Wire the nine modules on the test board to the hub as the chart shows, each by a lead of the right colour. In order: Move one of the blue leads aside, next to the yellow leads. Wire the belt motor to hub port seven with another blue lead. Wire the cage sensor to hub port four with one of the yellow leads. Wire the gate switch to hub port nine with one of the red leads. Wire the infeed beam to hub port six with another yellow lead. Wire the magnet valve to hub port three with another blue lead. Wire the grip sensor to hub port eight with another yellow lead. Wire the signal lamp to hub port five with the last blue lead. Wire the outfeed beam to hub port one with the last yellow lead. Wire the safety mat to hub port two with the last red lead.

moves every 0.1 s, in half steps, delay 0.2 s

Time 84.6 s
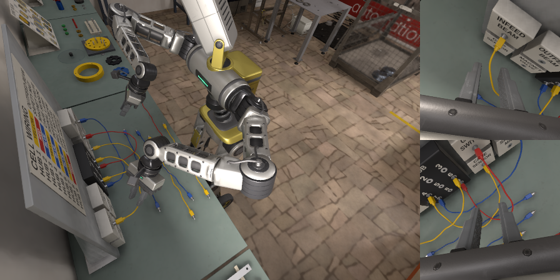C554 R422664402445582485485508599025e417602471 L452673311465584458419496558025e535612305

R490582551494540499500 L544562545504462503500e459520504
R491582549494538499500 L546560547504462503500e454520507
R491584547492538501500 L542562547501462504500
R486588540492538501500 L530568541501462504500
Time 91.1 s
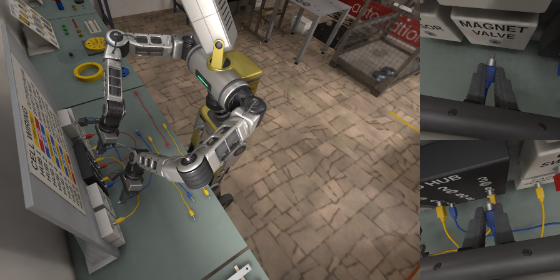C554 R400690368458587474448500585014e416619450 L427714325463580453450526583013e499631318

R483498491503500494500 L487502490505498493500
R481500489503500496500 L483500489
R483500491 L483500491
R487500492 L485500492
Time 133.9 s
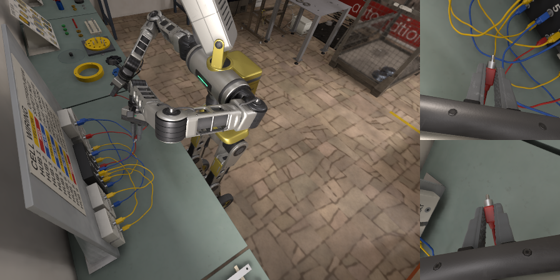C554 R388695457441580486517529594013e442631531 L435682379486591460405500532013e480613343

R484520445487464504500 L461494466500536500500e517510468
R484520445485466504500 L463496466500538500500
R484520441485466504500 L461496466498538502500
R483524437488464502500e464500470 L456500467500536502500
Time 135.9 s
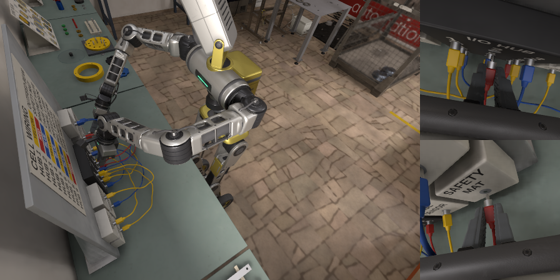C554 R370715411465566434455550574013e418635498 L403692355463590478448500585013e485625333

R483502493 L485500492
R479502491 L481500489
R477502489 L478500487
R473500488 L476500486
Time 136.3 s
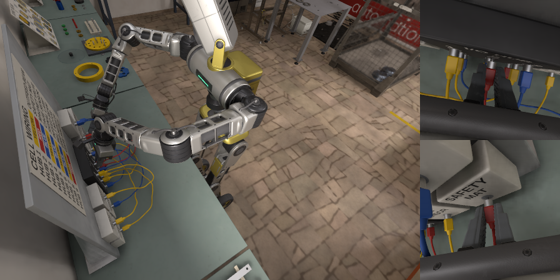C554 R368714410465566434454550574013e416632494 L402692354464591478448500585013e484626335

hold
R481500491 L483500489
hold
hold
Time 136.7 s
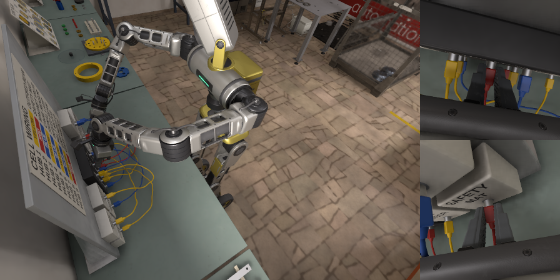C554 R367714409466567434455550574013e415629490 L401692354465591478448500585013e483626336

R488502496 L491500495
R496502499497502504512 L496500497499500504512
R496502501 L498500500
hold
R500498500500502500500
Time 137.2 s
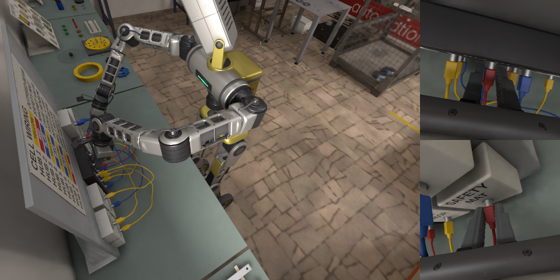C554 R367714409465566434454550574025e415632493 L400692353464591478448500585025e483626335

hold
hold
hold
Re503510507
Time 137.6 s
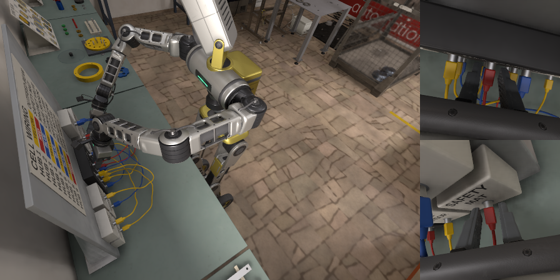C554 R367714409464566434455550574025e416633494 L400692354463590478448500585025e483626335

Re506516513
Re506522513
Re510526518
Re508528513
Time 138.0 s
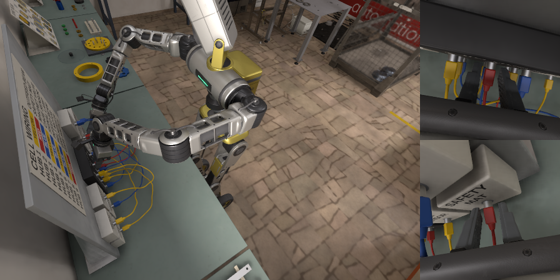C554 R367714409464566434455550574025e417635495 L400692354463590478448500585025e484626335

Re508528511
Re512530516
R500502500e512532514
Re512530512
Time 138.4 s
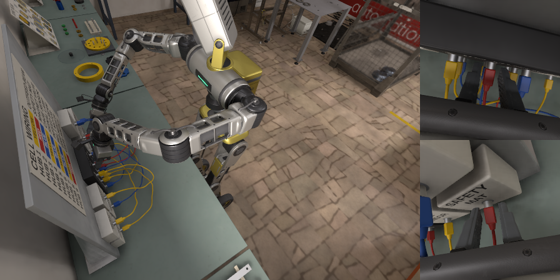C554 R367714409464566434455550574025e418641498 L400692354463590478448500585025e484626335

Re513530510
Re515534510
Re515534508
R503494507 L502494500
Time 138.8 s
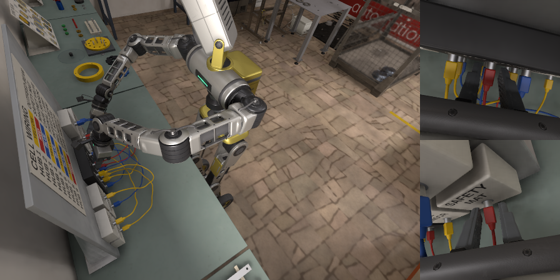C554 R367714409464566434455550574025e421648501 L400692354463590478448500585025e484626335

R508484515e511502520 L507480505
R507476523 L511470506
R504478527 L509470505
R500466538 L508466501
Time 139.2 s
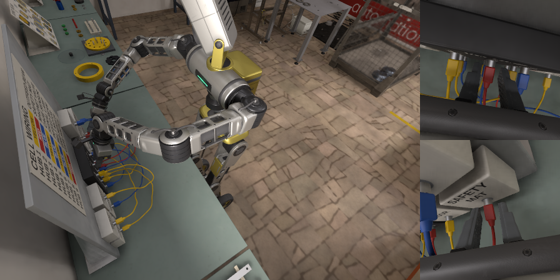C554 R368712411464566434455550574025e424651504 L401689354463590478448499585025e484624334

R500446557 L512450502
R504426567502498500500 L520432501
R510418568506496501500 L526428502500502500500
R517414563510494501500 L531426498500504500500
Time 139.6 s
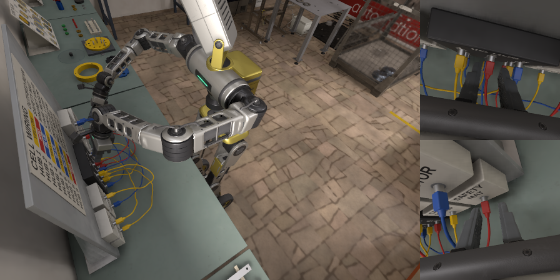C554 R368703422464566434455549575025e427646512 L404680355463590478448499585025e486620332

R520412558512494502500 L535426495500504500500
R525408550514494502500 L539426496500504500500
R532408545514492502500 L543428494500506498500
R539412526518492503500 L550436491500506498500
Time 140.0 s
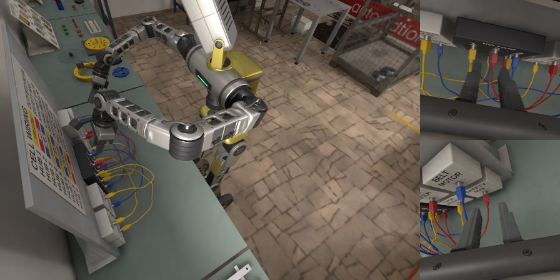C554 R372684435465570438451543576025e435636524 L411663354462590479450499587025e492611328

R551418497520490501500 L555450486500506498500
R558436464522490501500 L555472482500508500500
R562458434522490503500 L553494482500508500500
R563474416522490503500 L551508481500508498500
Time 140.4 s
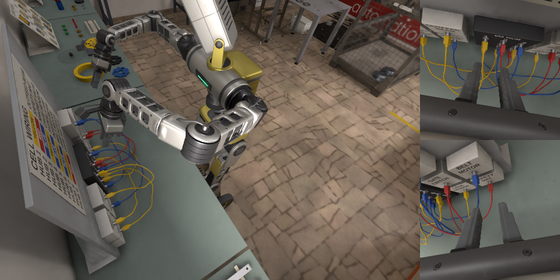C554 R381665439468577446446532578025e440631528 L422651352462590481455500589025e501604322

R561478414522490503500e431502423 L549512481500508498500
R561478414522490503500 L549510481500508500500
R563478414521490505500 L549508481500506500500
R563480416522490503540 L547508481500506498540
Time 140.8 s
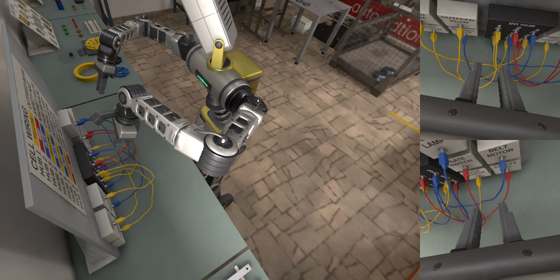C554 R395659422469585457439517577025e428632516 L433652348461590483460500592025e511605315

R558482420520490503540 L546508478500508498540
R548486432518490503540 L539506482500506498540e545502482
R533490452512494502540 L528502488500504500540
R518494474506496501539 L515500494500502500540
